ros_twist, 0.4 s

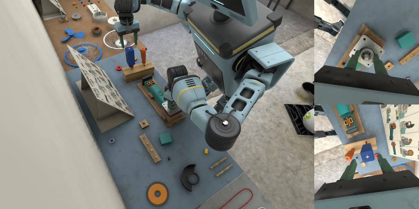R 453 -244 256, 0 0 -100, 100 4 0, 62. L 352 110 109, 0 0 -100, 84 54 0, 41. Base. Camera 660 586 861, -25 -54 -81, -92 39 3

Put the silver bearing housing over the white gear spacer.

right_twist: {linear: {x: 0.000, y: 0.000, z: 0.000}, angular: {x: 0.00, y: 0.00, z: 0.00}}
right_gripper: {position: 0.062}
left_twist: {linear: {x: 0.000, y: 0.001, z: -0.016}, angular: {x: 0.00, y: 0.00, z: 0.00}}
left_gripper: {position: 0.031}
cmd_vel: {linear: {x: 0.000, y: 0.000}, angular: {z: 0.000}}
